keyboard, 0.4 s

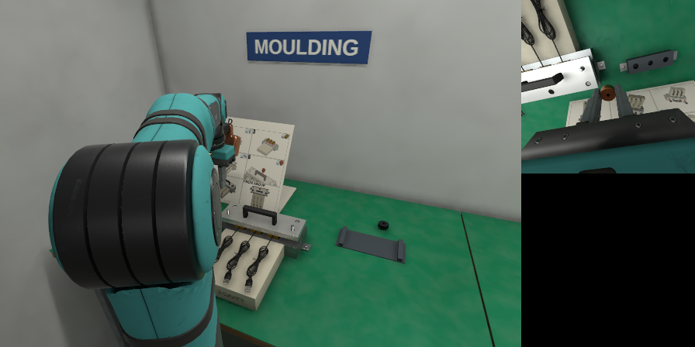R -144 441 750, -1 100 0, -91 -1 41, 25. Base. Camera 1382, -2 48 88, 100 3 0

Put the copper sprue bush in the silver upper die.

> d53 s22 x25
